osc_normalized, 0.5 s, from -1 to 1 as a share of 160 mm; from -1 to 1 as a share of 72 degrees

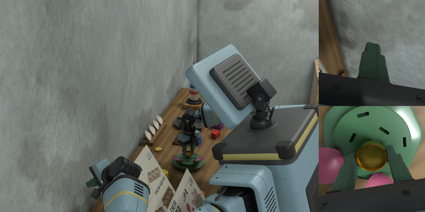R 564 -416 64, 0 2 -100, -31 -95 -2, 44. L 532 332 341, 82 -7 -57, 57 -4 82, 0. Base. Camera -265 1098 1096, 51 -76 -40, -84 -54 -2

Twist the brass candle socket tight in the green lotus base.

[0.001, -0.003, 0.000, 0.004, 0.003, -0.513, 0.38, 0.000, 0.000, 0.000, 0.000, 0.000, 0.000, 1.00, 0.000, 0.000, 0.000]
